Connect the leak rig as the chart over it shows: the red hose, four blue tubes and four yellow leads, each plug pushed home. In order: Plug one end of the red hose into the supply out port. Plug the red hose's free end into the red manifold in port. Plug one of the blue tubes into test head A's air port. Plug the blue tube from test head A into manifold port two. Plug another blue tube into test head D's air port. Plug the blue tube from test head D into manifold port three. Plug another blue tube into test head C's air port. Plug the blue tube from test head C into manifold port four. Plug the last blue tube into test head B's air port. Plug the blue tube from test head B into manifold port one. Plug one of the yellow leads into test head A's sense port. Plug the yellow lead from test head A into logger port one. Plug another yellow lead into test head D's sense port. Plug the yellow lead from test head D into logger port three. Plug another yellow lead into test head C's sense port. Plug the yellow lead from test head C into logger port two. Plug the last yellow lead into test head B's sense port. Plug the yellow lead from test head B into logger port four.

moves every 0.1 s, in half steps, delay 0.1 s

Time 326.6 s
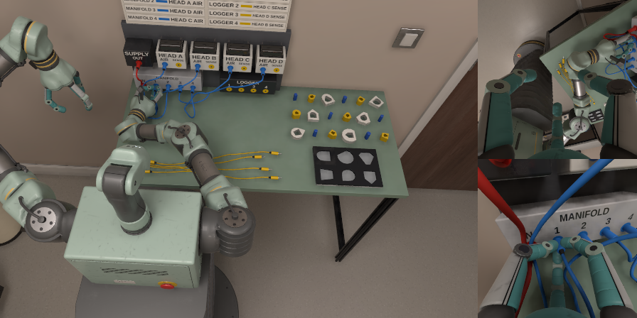C558 R429775501524513596578556473006t500494644i513507645m490507645e473737415 L390715433518598499503501600074t500545647i539477647m461478646e332692397

R506498497
R505498491
hold
hold
hold
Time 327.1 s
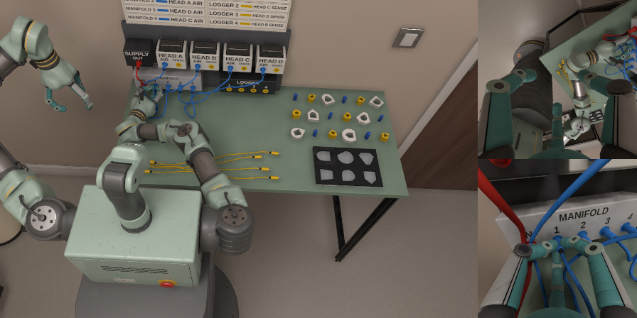C558 R429775500523513596578557474006t500493645i513506645m490506645e474737416 L390716434518598498503501600074t500545647i539477647m461478646e332692397

Ri471484479m527485479
Rt500511492i480489486m519489486
Rt500494499i496499497m502499497
Rt500483502i509506501m489507501
R501496494t500482502i511508501m487509501
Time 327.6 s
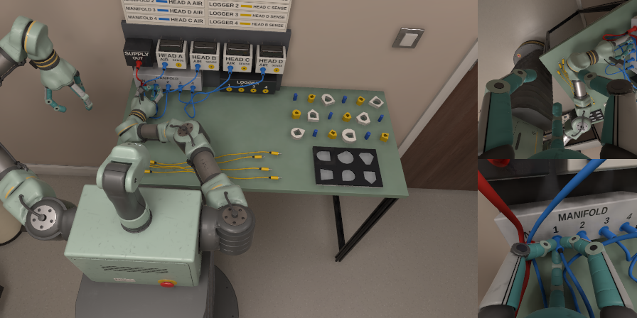C558 R430775500523513596578557473010t500489644i513506645m488506645e475737416 L390715433518598498503501600074t500545647i539477647m461478646e332692396

Rt500483503i511509502m488508502
Rt500489501i505504501m495503501
Ri501501500
hold
Rt500503499i496497499m504498499
Rt500511497i489493496m511494496
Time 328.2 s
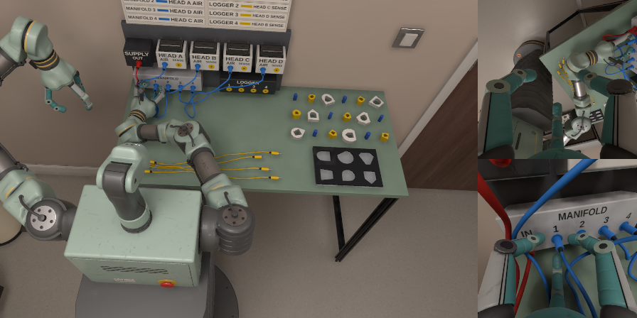C558 R429775500523513596578557473041t500469647i523514647m477513647e475737416 L390715433518598498503501600074t500545647i539477647m461478646e332692396

Rt500516495i483490492m517490492e484492498
R502498498t500514495i485491492m515491492e477482497
Rt500493503i509506504m491505504e473476497
Rt500487506i512508505m487509506e471470495
R501494492t500485506i513509505m485510506
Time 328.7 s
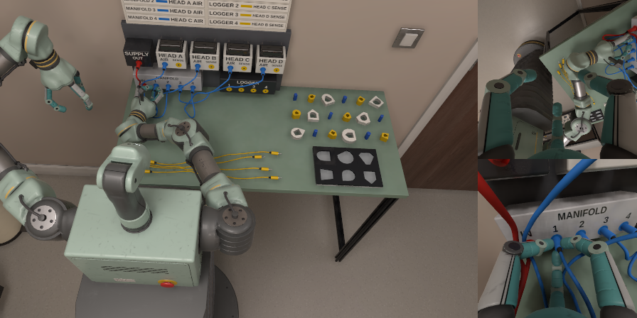C558 R430775500523513596578557474015t500483643i514507643m487507642e473734416 L390715433518598498503501600074t500545647i539477647m461478646e332692396

R503482471500502500500t500491502i505503501m494503501
R506470449t500494501i500500499m500500499
R504458433500502502500t500497500i498499499
R502450425498502504500t500499500e526468515
R500450426497504512500t500501499e519472512
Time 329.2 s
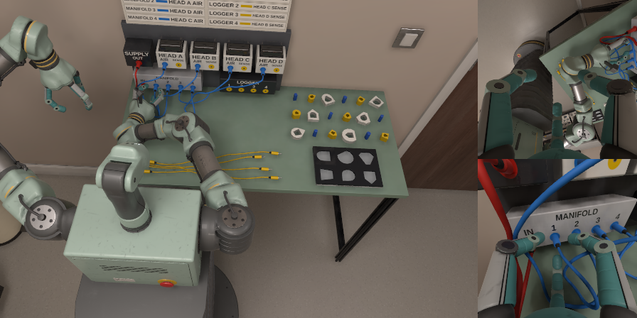C558 R429773495524513596578556473042t500468648i524514647m476514647e475728418 L390715434518598498503501600074t500545647i539477647m461478646e331692396

R500454428494506519500t500502499
R500460432491508529500t500503499
R500464434490508535500t500503500
R501466437489510542500t500503500
R501468439489510544500
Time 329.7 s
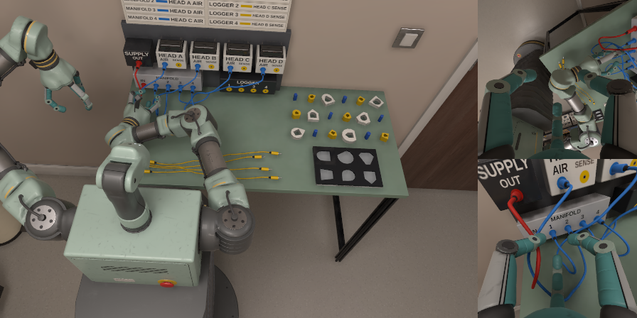C558 R429763478524522595567567468039t500471647i523514646m477514646e481724421 L390715433518598498503501600074t500545647i539477647m461478646e331692396

R504470443489512546500
R504472445489512544500
R510476450487510544500
R515478454487510544500e529480509
R521482457487510546500
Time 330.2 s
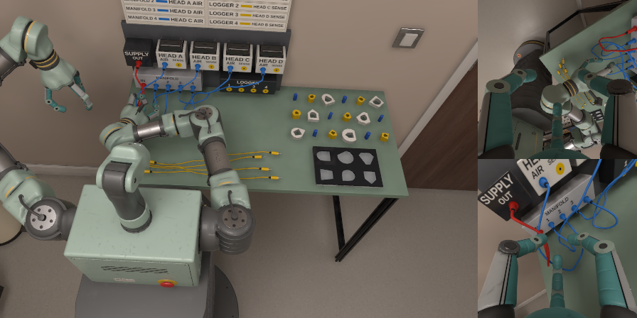C558 R429758467522536591542580458038t500473647i523514646m477514646e486725422 L390715433518598498503501600074t500545647i539477647m461478646e332692396

R522482459487512546500
R522484461487510544500
R522484461487510544500
R524486463487510544500
R524486463487510544500e547490505
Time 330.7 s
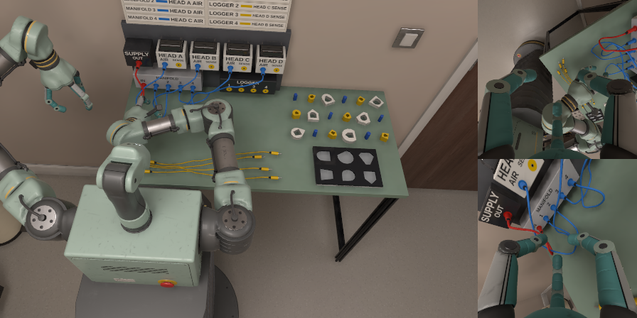C558 R433755458512553584507584447038t500473647i523514646m477514646e495720424 L390715433518598498503501600074t500545647i539477647m461478646e332692396

R526486463487512544500e551492504
R530488464487512544500t500495499i504502500m496502500e553494502
R538490465484514540500t500489499i509505500m491505500e559498501
R547492468480518537500t500490500e566498500
R561494471478520533500e570498496
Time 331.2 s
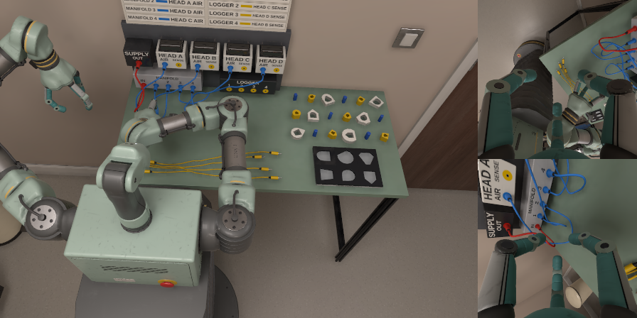C558 R439753450500563578475575439047t500468646i527515646m473516646e506718425 L390715433518598499503501600074t500545647i539477647m461478646e331692396

R571496472473524531500
R579500473473526527500
R581500473471526525500
R582500475471526525500
R582500475469526526500e596516475
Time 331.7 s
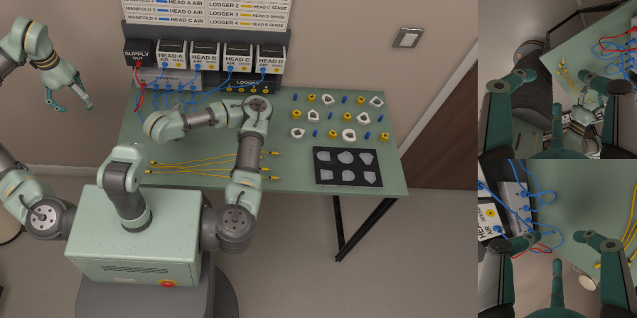C558 R452753445496575567451557434059t500462647i532519646m468519646e524715423 L390715433518598498503501600074t500545647i539477647m461478646e331692396

R584502476469526528500
R584502476469526526500 L512500499t500495495i496503495m504502495
R584500476471526525500 L548510499500498502500t500490491i490506487m510506487
R584500476471526525500 L588520498500496504500t500488488i489506487m511506487
R586500476471526527500 L617530499501494506500t500488491i490506491m510506492
